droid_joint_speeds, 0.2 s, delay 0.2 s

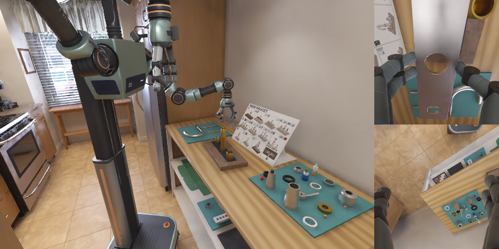R joints 5 139 119 -43 74 109, 380 -366 1430, 0 0 -100, 0 100 0, 126, tips 0 -75 146, 12 74 147, -12 74 147. L joints 35 6 74 4 -109 20, 587 292 1079, 0 3 -100, -92 -38 -1, 52, tips 0 35 145, 12 -34 146, -12 -34 146. Torso joints 938. Base. Camera 524 -860 1498, -16 92 -37, 99 16 -5

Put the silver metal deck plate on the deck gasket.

[0.00, 0.00, 0.00, 0.00, 0.00, 0.00, 0.00, 0.000, 0.000, 0.000, 0.000, 0.000, 0.000, 0.000, 0.000, 0.000, -0.01, -0.30, 0.03, -0.26, -0.02, 0.09, 0.71, 0.000, 0.000, 0.000, 0.000, 0.000, 0.000, 0.000, 0.000, 0.000, 0.000, 0.000, 0.000, 0.00]
